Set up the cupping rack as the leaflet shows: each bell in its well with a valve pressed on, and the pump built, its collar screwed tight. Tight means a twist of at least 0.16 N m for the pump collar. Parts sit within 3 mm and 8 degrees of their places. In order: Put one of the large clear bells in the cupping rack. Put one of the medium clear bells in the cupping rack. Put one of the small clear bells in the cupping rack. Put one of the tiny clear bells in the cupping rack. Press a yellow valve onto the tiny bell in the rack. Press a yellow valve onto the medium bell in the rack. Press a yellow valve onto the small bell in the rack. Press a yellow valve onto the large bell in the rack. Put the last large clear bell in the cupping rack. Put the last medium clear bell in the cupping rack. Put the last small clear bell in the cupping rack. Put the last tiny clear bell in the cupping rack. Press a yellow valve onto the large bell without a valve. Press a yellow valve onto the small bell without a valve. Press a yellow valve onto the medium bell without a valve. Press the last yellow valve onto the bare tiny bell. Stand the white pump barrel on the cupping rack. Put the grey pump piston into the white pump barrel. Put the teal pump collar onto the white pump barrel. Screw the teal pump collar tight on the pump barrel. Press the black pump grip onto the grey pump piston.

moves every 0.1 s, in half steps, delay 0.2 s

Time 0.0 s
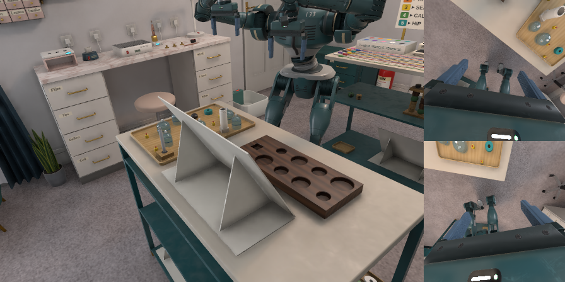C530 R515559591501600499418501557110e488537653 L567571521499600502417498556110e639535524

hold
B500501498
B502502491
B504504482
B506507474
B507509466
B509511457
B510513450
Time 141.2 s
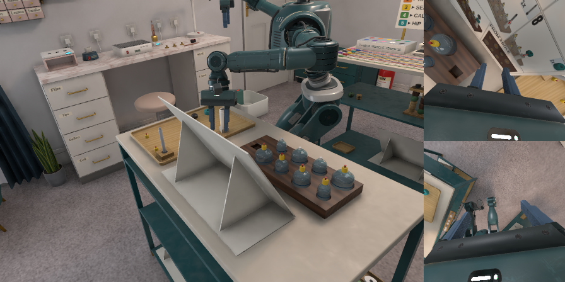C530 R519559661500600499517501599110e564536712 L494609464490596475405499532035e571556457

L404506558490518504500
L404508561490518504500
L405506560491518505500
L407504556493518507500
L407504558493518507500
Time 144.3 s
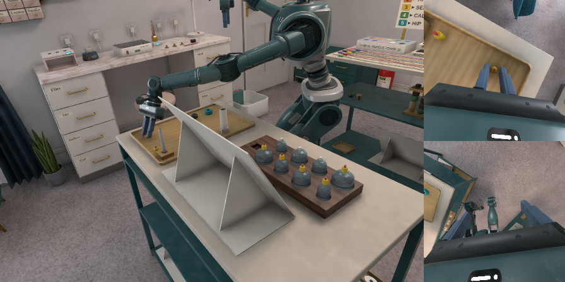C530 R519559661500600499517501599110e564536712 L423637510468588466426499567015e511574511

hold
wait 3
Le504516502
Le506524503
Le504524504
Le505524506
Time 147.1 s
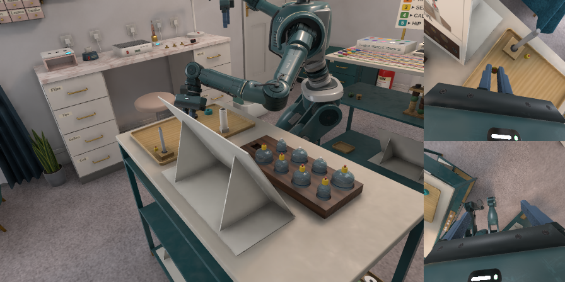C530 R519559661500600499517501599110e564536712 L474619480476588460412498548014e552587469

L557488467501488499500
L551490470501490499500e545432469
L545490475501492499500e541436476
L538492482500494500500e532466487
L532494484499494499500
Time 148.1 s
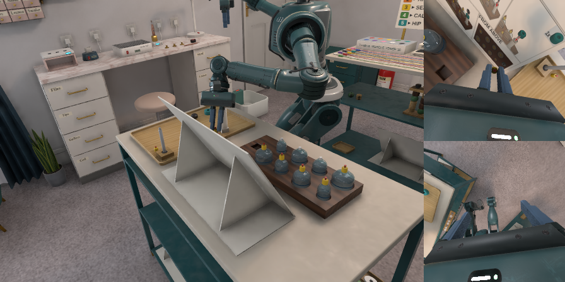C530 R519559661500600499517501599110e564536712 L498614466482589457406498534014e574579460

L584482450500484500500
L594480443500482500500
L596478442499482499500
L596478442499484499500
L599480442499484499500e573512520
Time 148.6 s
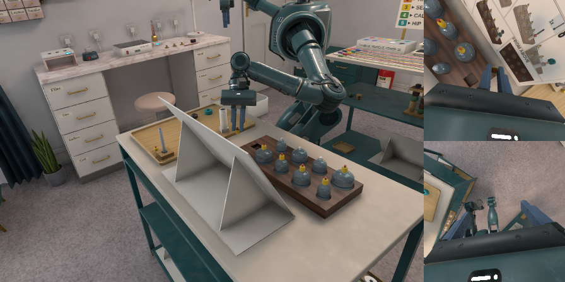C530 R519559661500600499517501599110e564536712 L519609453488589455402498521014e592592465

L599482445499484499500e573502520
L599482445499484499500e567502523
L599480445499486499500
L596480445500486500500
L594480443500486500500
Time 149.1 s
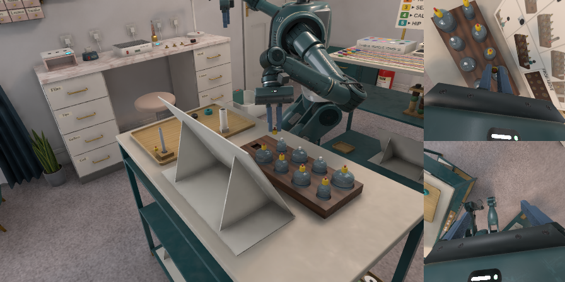C530 R519559661500600499517501599110e564536712 L547603438495588453400498507014e611595472

L590488442499488499500
L582510444499490499500e537506528
L564532455e535512533
L536548477500496500500e533508530
L513546496
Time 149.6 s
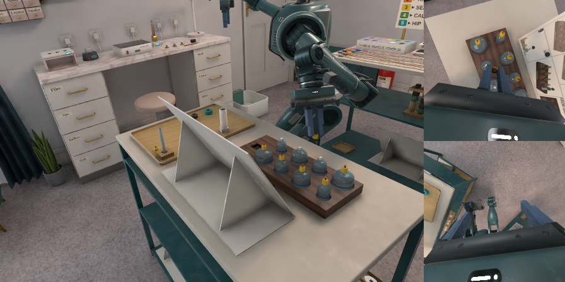C530 R519559661500600499517501599110e564536712 L569604423500588453400498497014e622596480

L501528501
hold
hold
L500506503
L501512504
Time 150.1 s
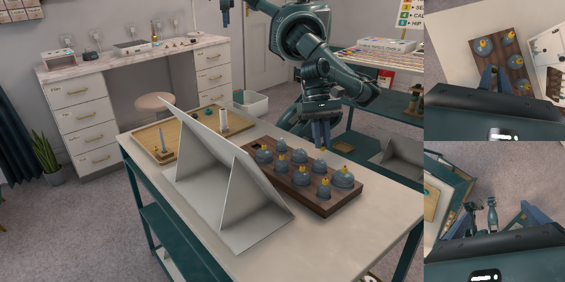C530 R519559661500600499517501599110e564536712 L571610423501588453400498496014e625597483

L500520503
L499526501
L497530500
L499526501
L499516501
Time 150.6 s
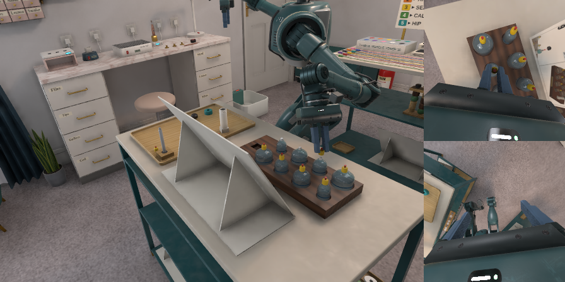C530 R519559661500600499517501599110e564536712 L571616423501588453400499496014e626599485

hold
hold
L500502497
L500500497
L500502497
L500504497
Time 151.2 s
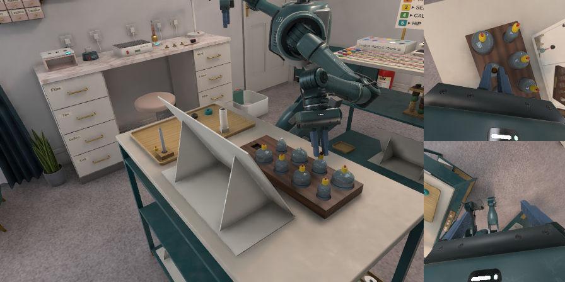C530 R519559661500600499517501599110e564536712 L571617423501588453400498496014e627599485

L501512499
L501518499
L501524499
L501528499e498512510
hold
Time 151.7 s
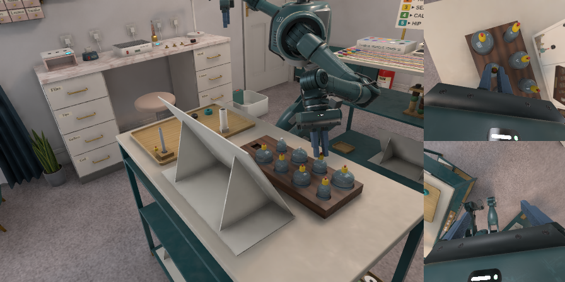C530 R519559661500600499517501599110e564536712 L571618423500588453400498496014e627599486

hold
L500510497
L500504497
L500502497
hold
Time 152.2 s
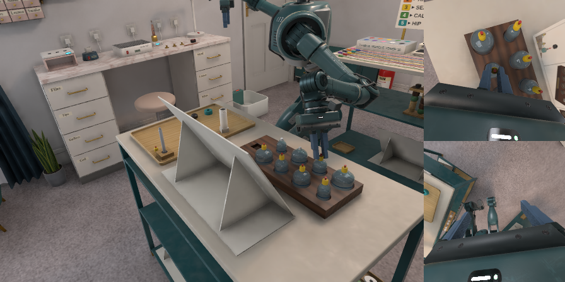C530 R519559661500600499517501599110e564536712 L571620423500588453400498496014e627600486

hold
L500502500500500500521
hold
hold
hold
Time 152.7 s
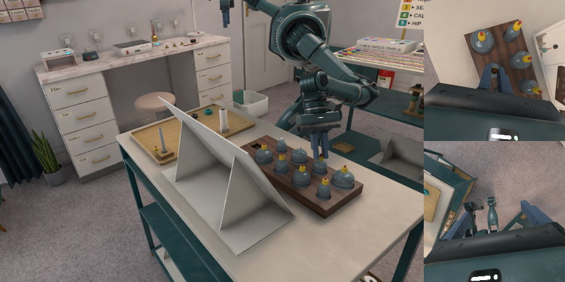C530 R519559661500600499517501599110e564536712 L571620423501588453400498496028e627600486

hold
hold
L500498500
L500496500
L499478501
L494450505
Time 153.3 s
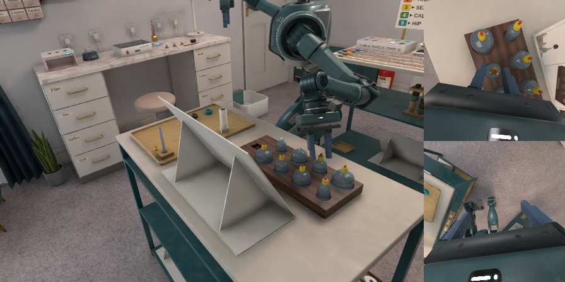C530 R519559661500600499517501599110e564536712 L571619423501588453400498496035e627600486

L482436519e481484471
L463438537503500500500e469488466
L447456554508494500500e462480459
L435486565517488501500e468464453
L430512572523486501500e472450452
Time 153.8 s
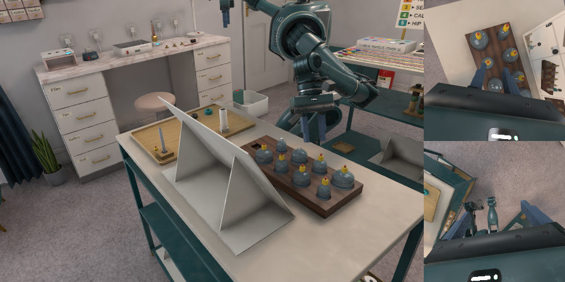C530 R519559661500600499517501599110e564536712 L563605431501590456400498494035e621596478

L430524575522486504500e471454459
L429528579522484504500e461466463
L426528579522484504500e448480467
L426528576524486505500e443492474
L425532577524486508500
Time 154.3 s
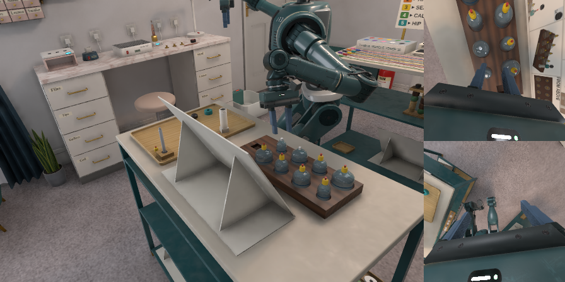C530 R519559661500600499517501599110e564536712 L543610451504597474402498480035e610585467

L427532578524484508500
L432530576524484508500
L430526575522484509500e450484484
L427524575522484509500
L425522577521486508500
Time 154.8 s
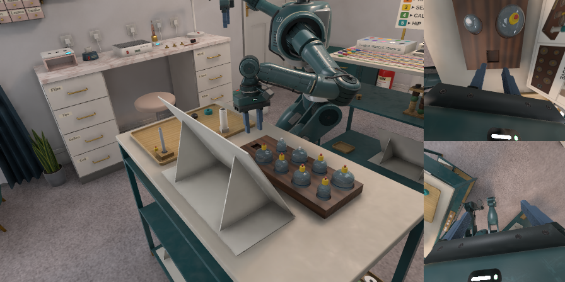C530 R519559661500600499517501599110e564536712 L524617472500600495406498465035e595584462

L420520576519486509500
L422520577518488511500
L425522577515490511500
L438526565514492509500
L454532542510494507500
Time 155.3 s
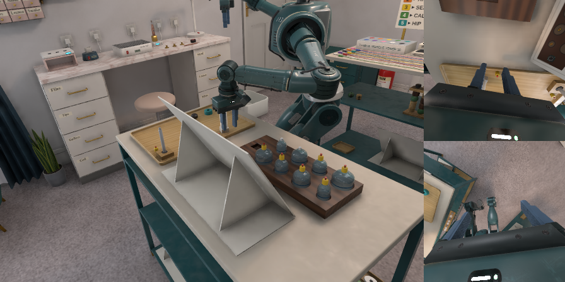C530 R519559661500600499517501599110e564536712 L502623494492599512411498454035e577573458

L472528520
L487514507503498503500
hold
hold
hold
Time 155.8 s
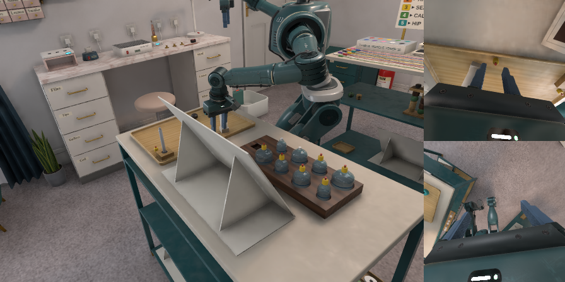C530 R519559661500600499517501599110e564536712 L497628498489598515413498451035e570565458

L497518500
L497534500
L499538499
L499532499
L499520499
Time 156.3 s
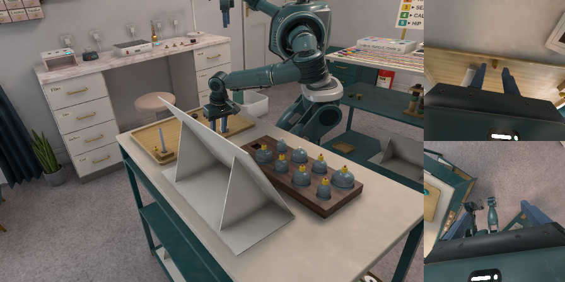C530 R519559661500600499517501599110e564536712 L496633498489598515413498451035e568562458

hold
hold
hold
L500500500500500500471
L500500500
hold
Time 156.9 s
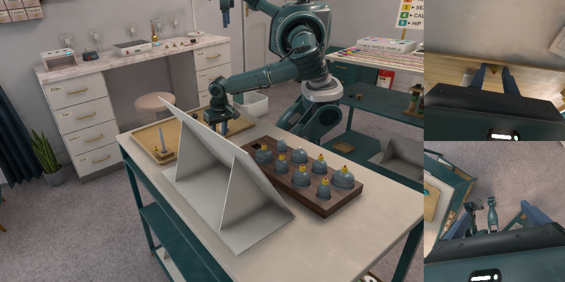C530 R519559661500600499517501599110e564536712 L496636498489598515413497451034e567560458

hold
hold
hold
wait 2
L502470496
L506438489
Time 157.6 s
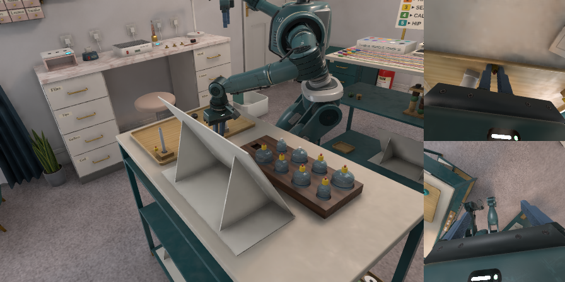C530 R519559661500600499517501599110e564536712 L496636498489598515413498451014e567560458

L521426478
L538426465500502500500
L555440447499510499500
L568460432499518499500
L575474428500520497500e567536514
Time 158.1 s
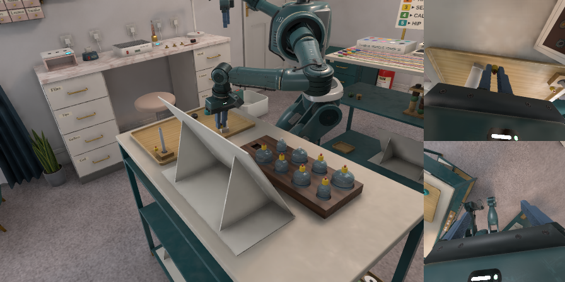C530 R519559661500600499517501599110e564536712 L502619492488598515412497453014e581579460

L578482428500518497500e567516511
L578484431497520497500e565514514
L578486431499520499500e562506514
L574488430499520499500e558492510
L571488427499520499500e551494511
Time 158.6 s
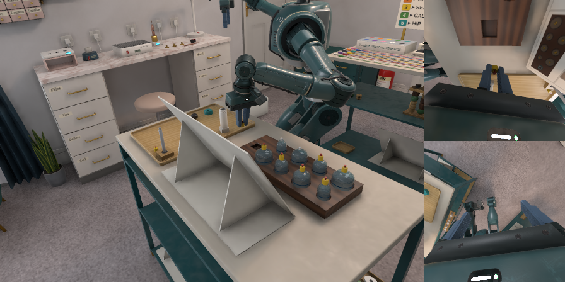C530 R519559661500600499517501599110e564536712 L525612471492598517404497471014e599586464

L570484425499520499500
L573484425499520499500
L575482431499520499500e539482507
L578480434499518499500e545464505
L576482435499516499500e544462506
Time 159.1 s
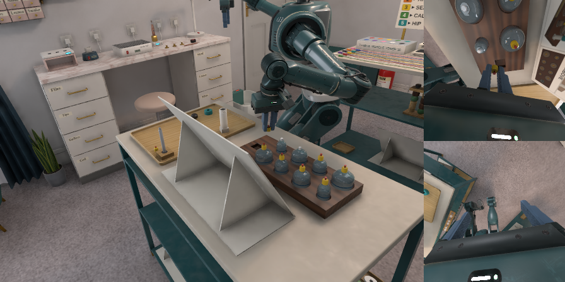C530 R519559661500600499517501599110e564536712 L545608451495598518401497489014e611584467

L569490442500512500500e534472507
L546510461500508500500e518496508
L522528480
L506522492
hold
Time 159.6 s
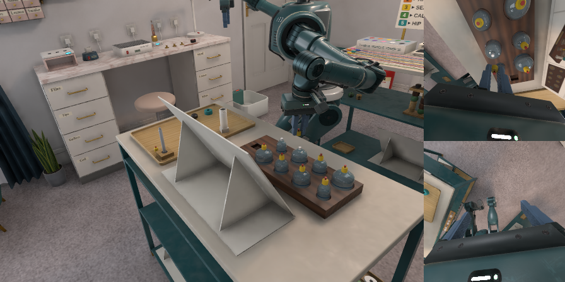C530 R519559661500600499517501599110e564536712 L560608439497598518400497499014e618580469

L500502500
hold
hold
L500506503
L501512504
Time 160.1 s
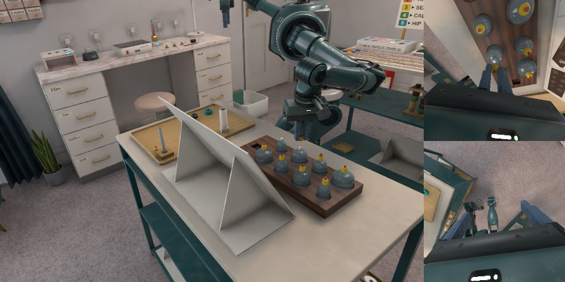C530 R519559661500600499517501599110e564536712 L560610439497598518400497499014e619580469

L503514503
L501516501
L499518501
L500518500
L501518499
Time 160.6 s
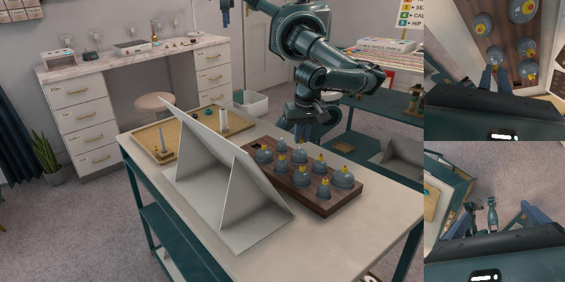C530 R519559661500600499517501599110e564536712 L560614439497598518400497499014e620582470

L500516497
L499510499
L500504500
hold
hold
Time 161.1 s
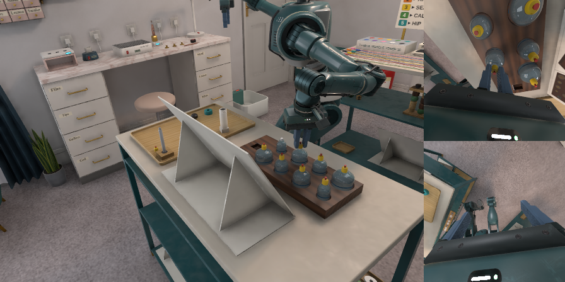C530 R519559661500600499517501599110e564536712 L560617439497598518400497499014e620582470

L501510499
L501518499
L501522499
L501524499
L501518499
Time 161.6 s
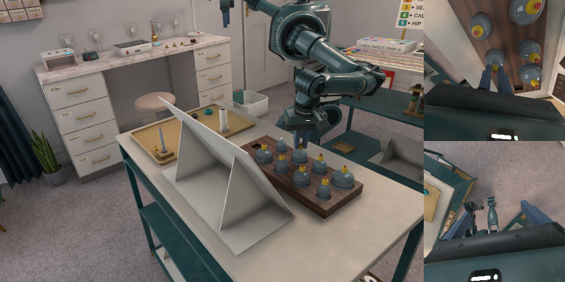C530 R519559661500600499517501599110e564536712 L560618439497598518400497499014e620583471

hold
L501508499
L501502499
L500500500
hold
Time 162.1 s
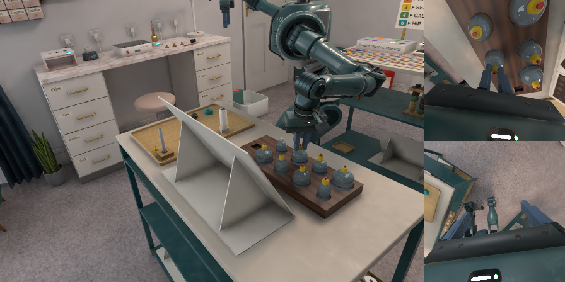C530 R519559661500600499517501599110e564536712 L560619439497598518400497499014e620583471

hold
L500500500500500500517
hold
hold
hold
hold
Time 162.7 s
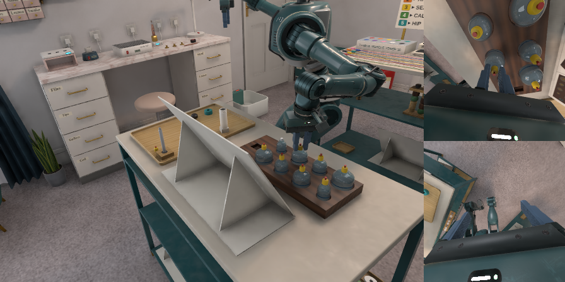C530 R519559661500600499517501599110e564536712 L560619439497598518400497499028e620583471

L500496500
L500490500
L500468500
L497446503
L484430509499500499500
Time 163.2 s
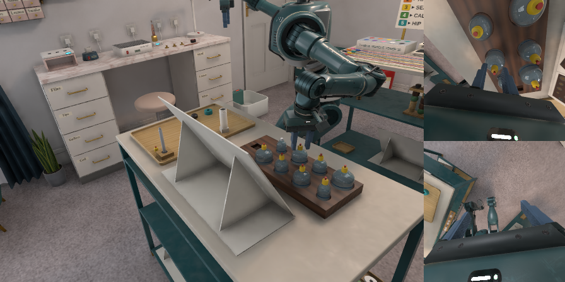C530 R519559661500600499517501599110e564536712 L560617439497598518400497498031e620582470

L465428518e476468476
L443448536497500500500e470470476
L427474551494500500500
L417484555494500500500e450500478
L416482550494500500500e437498476
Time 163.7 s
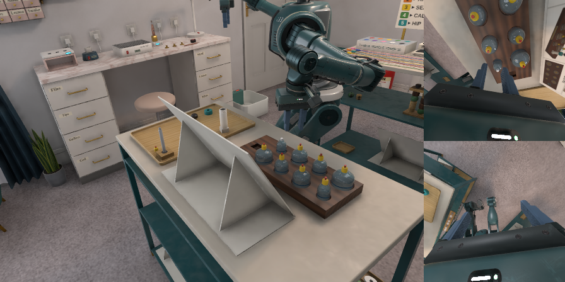C530 R519559661500600499517501599110e564536712 L551601445497599516400498498031e613576465

L417480549494500500500e434488476
L417480552493500501500e430492480
L416482553493500501500
L417482555493500501500e426474484
L424484553493500501500e430474489
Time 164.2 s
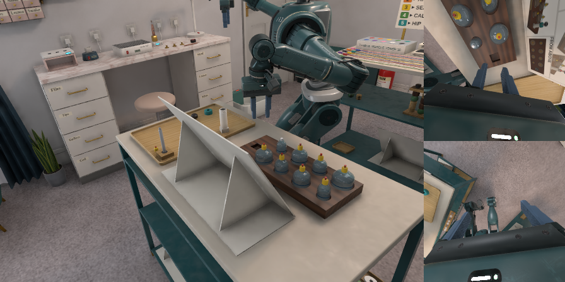C530 R519559661500600499517501599110e564536712 L525596461498600509400498499031e594573459

L427482554493500501500
L424482556494500500500
L424482556496500501500
L439484543
L456490526499500501500
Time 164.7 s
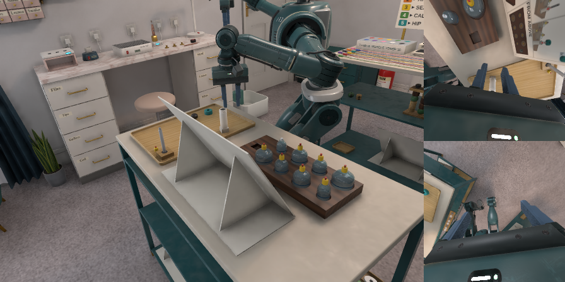C530 R519559661500600499517501599110e564536712 L506592475498600502400498499031e574562457

L477496513
hold
hold
hold
hold
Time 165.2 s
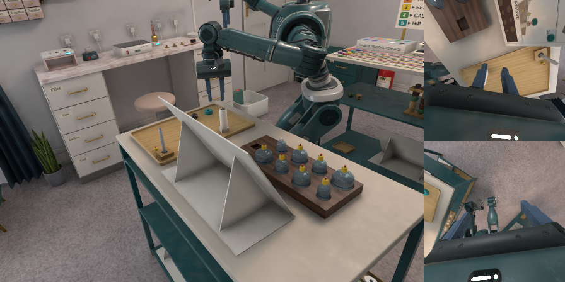C530 R519559661500600499517501599110e564536712 L498590480498600501400498499031e568557458

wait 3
L500502497
L500504497501500499500
L500504497
L499504499
L499506499503500500500e503506500
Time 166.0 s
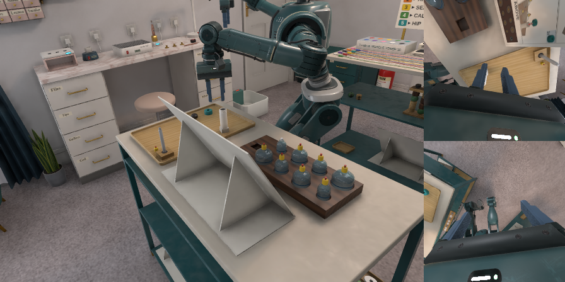C530 R519559661500600499517501599110e564536712 L499590480498600502400498499031e568558458

Re497502500 L499506499e500512500
L499506499503498500500e501510501
L499506499503500500500e499508501
Re499502501 L500510500e499510501
L499508501504500499500e499510501
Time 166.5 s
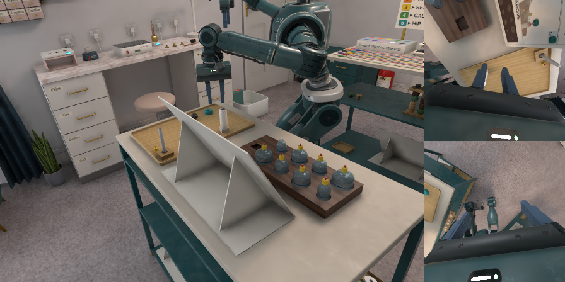C530 R519559661500600499517501599110e564537712 L498592479498600504400498498031e568560458

L496508504e497508503
L496514504504500499500e499510501
Re500498500 L493510504504502499500e496510501
L494510505504502499500e494514503
L493508507504502502500e491510502
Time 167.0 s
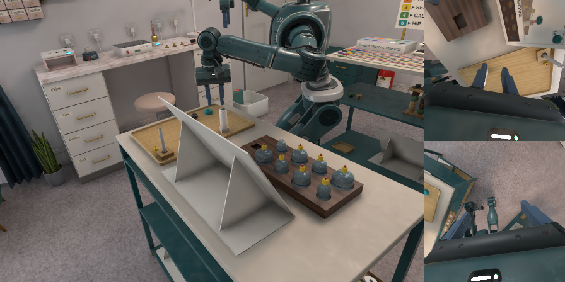C530 R519559661500600499517501599110e563537712 L497595480499600508400499499031e567562458

L493512510503504500500e491510502
L491510511504504499500e487508504
L487506512506504500500e487506504
L487508512503504500500e487506504
L487508515503506500500e487506504
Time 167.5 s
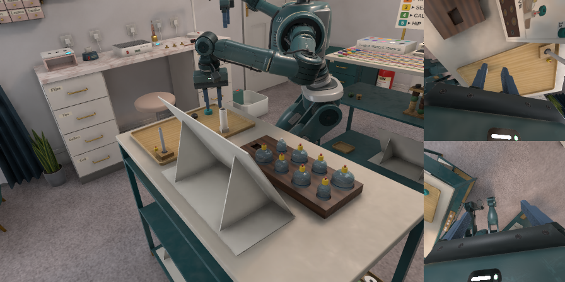C530 R519559661500600499517501599110e563537712 L495597482500599512400500502031e564564459

L485506516503506500500e483506505
L484504515501506501500e483502505
L484502515500506500500e483498505
L485500514500506500500e483496505
L485498514499506501500e481500506
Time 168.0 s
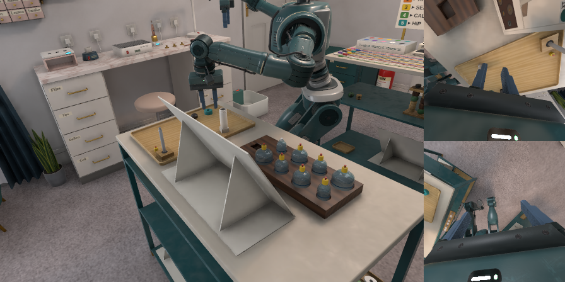C530 R519559661500600499517501599110e563537712 L491599487501599514400500508031e560565460

L484496515499506501500e483494505
L485496514499506501500e483492505
L485494511499506501500e487492504
L486494508497506500500e483488505
L486490508496506501500e487486504
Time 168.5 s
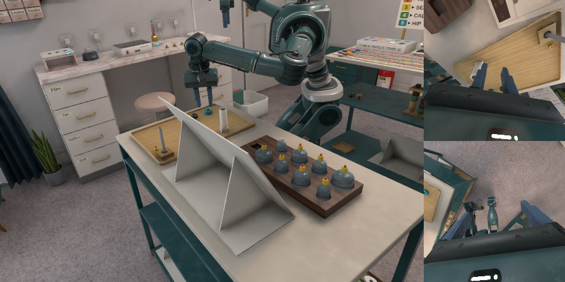C530 R519559661500600499517501599110e563537712 L487598490501599512401499513031e555564462

L487490507497506503500e487488504
L488490505496504501500e487488504
L490490504496504501500e487486504
L489490502496504501500e490490504
L490490501496504501500e493488501
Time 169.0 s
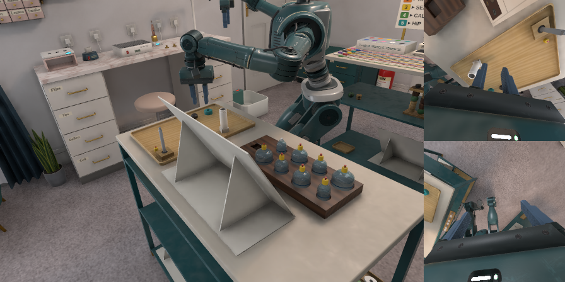C530 R519559661500600499517501599110e563537712 L484595492500600509402499518031e551560463

L492490500496502501500e494486500
L494490500496502501500e494488500
L494492500496502501500e494492500
L493492498496502501500e496490501
Re503496500 L494492497e499490501
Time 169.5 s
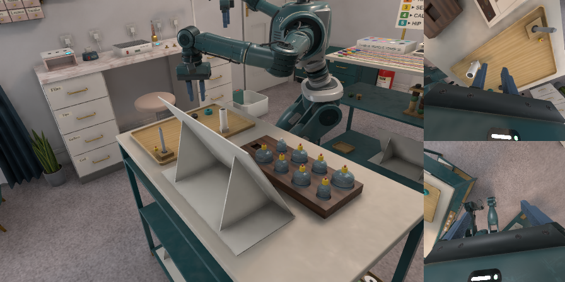C530 R519559661500600499517501599110e563537712 L482593492499600505402498521031e549557464

L497494497499500501500e499492501
L499494499499500501500e499496501
L499496499e499494501
L499498499499500501500
hold
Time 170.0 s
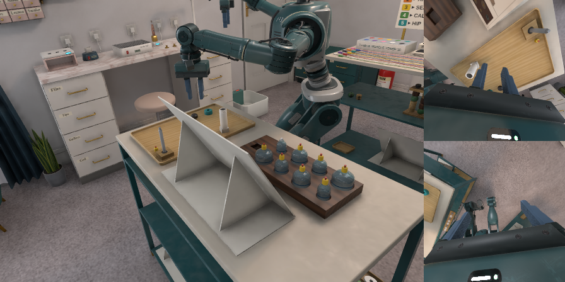C530 R519559661500600499517501599110e564536712 L481591492498600503402498522031e549555464

L500500500
hold
hold
L475516496493500501496
L447532489486500502500
L424546485479500503500
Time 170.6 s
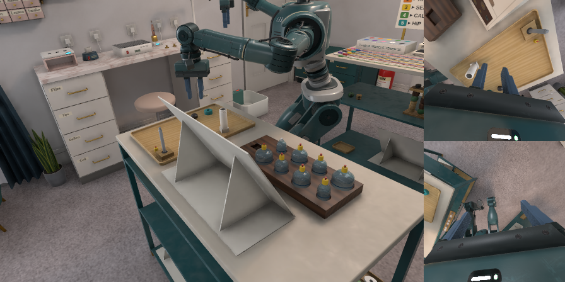C530 R519559661500600499517501599110e564536712 L478592491497600500402497521028e547555465

L413550482470500506500
L407550479466500507500
L407550479464500508500
L410550479466502510500
L415554478467502509500
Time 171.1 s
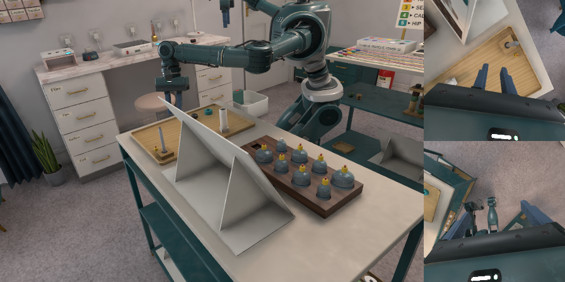C530 R519559661500600499517501599110e564536712 L455606486493596474402499522027e530558477

L427564483474500507500
L444572489483500505500
L465570494490500504500
L483562499
L493538501
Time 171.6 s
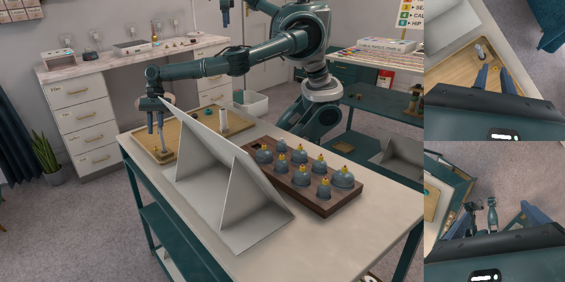C530 R518559661500600499517501599110e564536712 L438624482489589455402499522027e517565494

L497512500
hold
hold
L501518501
L504536504
L504538504
